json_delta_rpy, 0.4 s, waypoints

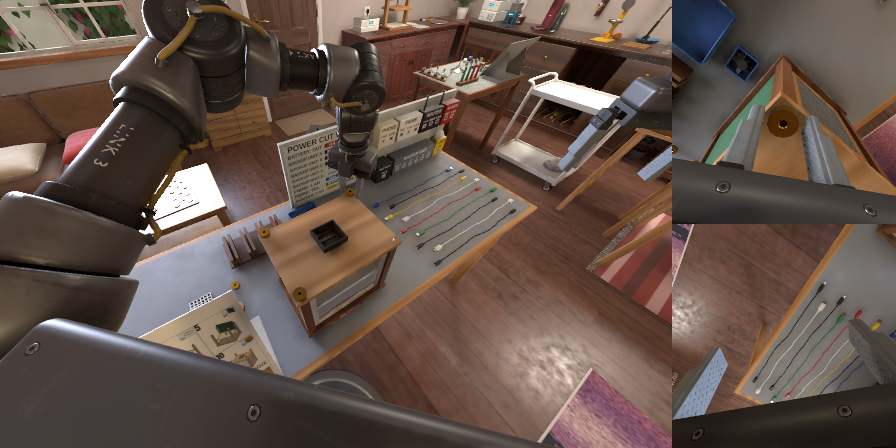R 520 -361 1232, 0 0 -100, 0 100 0, 110. L 589 73 1041, 0 0 -100, -27 -96 0, 35. Base. Head 12 50. Camera 126 16 1455, 63 13 -77, 21 -98 0

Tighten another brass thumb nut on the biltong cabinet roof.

{"right": {"position": {"x": -0.1, "y": 0.3, "z": 0.1}}, "left": {"position": {"x": -0.8, "y": 1.3, "z": 0.1}, "rotation": {"roll": 0.0, "pitch": 0.0, "yaw": 52.7}}}
